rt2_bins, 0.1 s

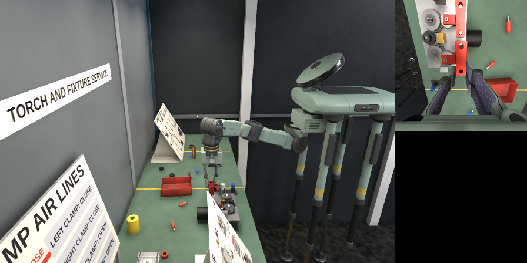R 731 437 144, 0 1 -100, 100 1 0, 20. Base. Camera 784 1391 730, 0 -94 -35, -100 0 -1

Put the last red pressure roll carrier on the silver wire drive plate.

0 128 128 123 128 129 127 234 128 128 128
